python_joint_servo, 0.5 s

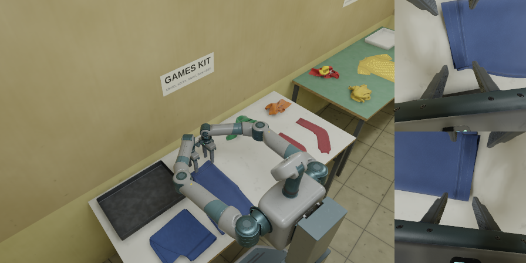R joints 85 11 -92 59 91 -88 -43, 732 -66 75, -7 0 -100, 100 0 -7, 62. L joints 84 11 -90 57 89 -89 -44, 736 66 74, -8 0 -100, -100 0 8, 61. Torso joints 687. Base. Camera -324 732 1625, 59 -40 -70, -61 -79 -6
right.servo_j([1.491, 0.199, -1.608, 1.028, 1.582, -1.532, -0.746])
right.gripper.move(0.062)
left.servo_j([1.473, 0.188, -1.566, 0.994, 1.553, -1.554, -0.763])
left.gripper.move(0.061)
torso.move(0.687)
base.move(0.000, 0.000, 0.000)

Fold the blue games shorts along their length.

right.servo_j([1.454, 0.160, -1.611, 0.931, 1.568, -1.512, -0.803])
left.servo_j([1.438, 0.157, -1.594, 0.918, 1.549, -1.509, -0.805])
torso.move(0.688)
